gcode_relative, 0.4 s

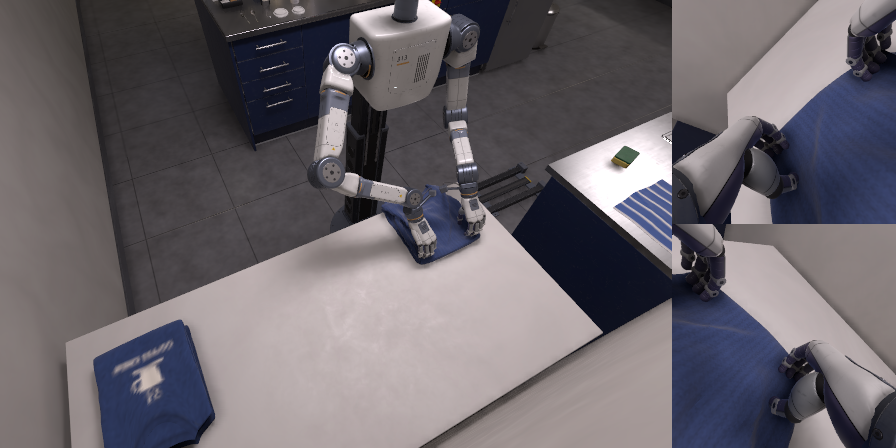R 495 -85 26, 0 0 -100, 98 17 0, 38, tips 15 20 124, 21 73 125, 4 73 125, -12 74 122, -28 76 110. L 491 108 28, 0 0 -100, -100 10 0, 37, tips 15 -20 124, 21 -73 125, 4 -73 125, -13 -73 122, -28 -76 109. Base. Camera 1020 -689 1183, -53 25 -81, 43 90 0

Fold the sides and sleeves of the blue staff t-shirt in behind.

T1 G91 G1 X0.4 Y-0.1 Z-1.7 A0.0 B0.0 C0.0 S37.3
T1 M100 (index) -1.0 0.0 0.0
T2 G91 G1 X-0.1 Y-0.2 Z-2.7 A0.0 B0.0 C0.0 S37.2
